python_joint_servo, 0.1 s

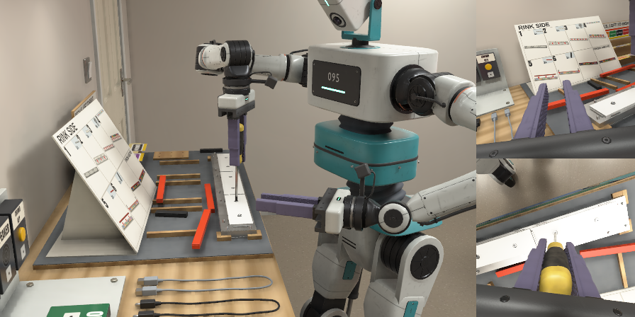R joints 98 19 -83 101 -81 98 -50, 406 -34 151, 1 0 -100, 74 68 1, 29. L joints -1 82 -34 119 -135 -27 17, 465 213 130, 69 -72 0, -72 -69 0, 24. Torso joints 400. Base. Camera 972 1128 531, -42 -86 -28, -90 44 -1
right.servo_j([1.704, 0.340, -1.453, 1.762, -1.421, 1.702, -0.875])
right.gripper.move(0.029)
left.servo_j([-0.022, 1.436, -0.601, 2.081, -2.353, -0.473, 0.288])
left.gripper.move(0.024)
torso.move(0.400)
base.move(0.000, 0.000, 0.000)

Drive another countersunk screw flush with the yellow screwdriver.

right.servo_j([1.731, 0.336, -1.496, 1.749, -1.400, 1.670, -0.451])
right.gripper.move(0.019)
left.servo_j([-0.020, 1.435, -0.602, 2.080, -2.355, -0.472, 0.290])
